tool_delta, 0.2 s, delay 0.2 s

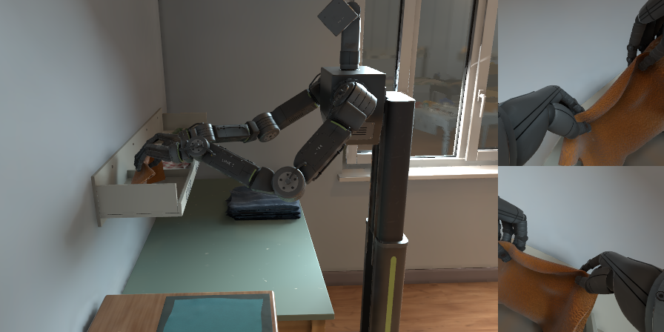R -347 421 1446, -64 66 -39, -72 -69 1, 0, tips 18 50 100, 17 72 108, 1 45 107, -11 56 102, -23 59 92. L -348 419 1309, -69 72 6, 72 69 -1, 4, tips 12 -28 105, 17 -46 105, 3 -45 105, -10 -38 101, -23 -40 92. Base. Camera 867, -1 31 95, 100 2 0

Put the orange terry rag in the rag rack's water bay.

R501477496505500503500t498508495i500500500m502491495r500499500l500500500 L500524497494500500496t504476490i500511495m501507497r500500500l500500500 B500500500
